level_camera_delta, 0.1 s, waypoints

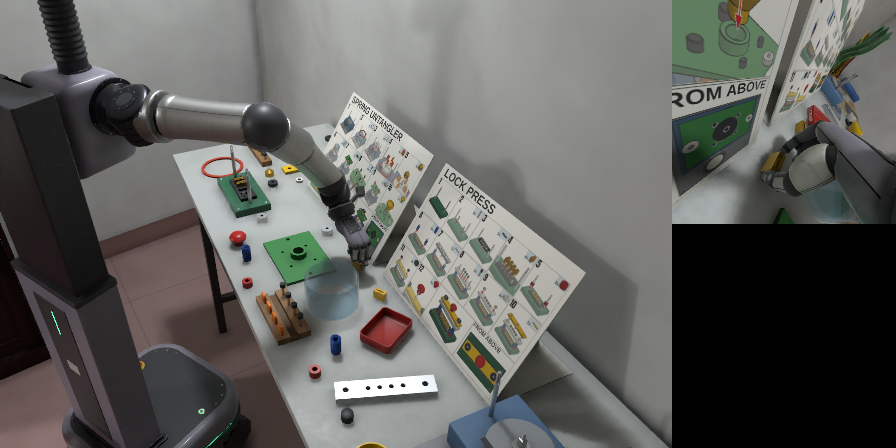R 39 862 1097, 0 100 -1, 55 0 -83, 14, tips 13 20 105, 13 56 106, 6 37 57, -8 34 50. Base. Camera 887, -1 57 82, 100 2 0

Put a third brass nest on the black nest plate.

R500472500501500500487t501509498i501492498m500500497r500500499 B500500500
